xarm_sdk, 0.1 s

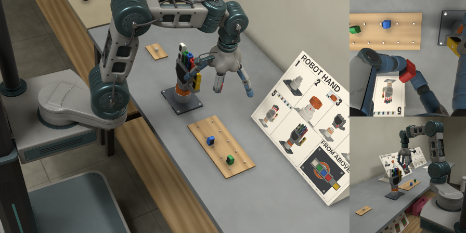R 527 -182 1064, 1 0 -100, 67 74 1, 14, tips 0 -16 154, 105 0 153, 0 17 155, -102 0 154. Base. Camera -135 -1031 2044, 35 58 -73, 90 -43 9
arm.set_servo_cartesian([527.2, -182.3, 1063.5, 179.3, 0.4, 138.0])
arm.set_gripper_position(72)
arm.move_thumb(0.0, -15.7, 154.4)
arm.move_index(105.0, 0.0, 152.8)
arm.move_middle(0.0, 16.8, 155.5)
arm.move_ring(-102.3, 0.0, 153.6)
base.move(0.0, 0.0, 0.0)

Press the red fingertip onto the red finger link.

arm.set_servo_cartesian([516.5, -131.1, 1093.8, 178.8, 0.0, 118.9])
arm.set_gripper_position(0)
arm.move_thumb(0.0, 8.4, 138.1)
arm.move_index(106.7, 0.0, 151.4)
arm.move_middle(0.0, -22.2, 124.4)
arm.move_ring(-98.2, 0.0, 155.5)
